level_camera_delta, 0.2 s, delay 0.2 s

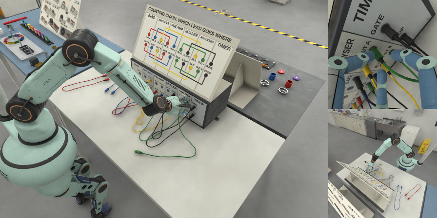R 97 801 793, 54 60 59, -40 80 -44, 32, tips 0 -22 146, 22 12 147, -22 12 147. Base. Camera 925, 0 72 69, 100 0 0

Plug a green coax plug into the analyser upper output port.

R489481487500493499498t500500500i498500500m502500500 B500500500
